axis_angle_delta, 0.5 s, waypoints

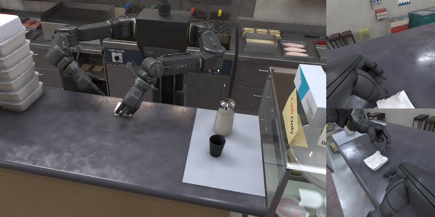R 554 -167 1265, -54 49 -69, 80 56 -23, 61, tips 12 -11 103, 12 89 103, 5 37 62, -8 33 56, -18 33 50. L 675 -36 1250, -3 -53 -85, -100 0 3, 16, tips 13 -25 104, 20 -54 105, 5 -53 105, -8 -34 55, -18 -33 50. Camera 1473 297 1900, -78 -17 -60, -21 98 1

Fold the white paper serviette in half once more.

right position: 0.0 0.0 0.0; rotation: -0.34 -0.43 -0.84 0.1; gripper: 6.1; thumb: 0.0 0.0 0.0; index: 0.0 0.0 0.0; middle: 0.0 0.0 -0.1; ring: 0.0 0.0 0.0; little: 0.0 0.0 0.0
left position: -0.4 2.5 3.6; rotation: 0.95 -0.31 -0.01 5.1; gripper: 1.6; thumb: 0.0 0.0 0.0; index: 0.0 0.0 0.0; middle: 0.0 0.0 0.0; ring: 0.0 0.0 0.0; little: 0.0 0.0 0.0
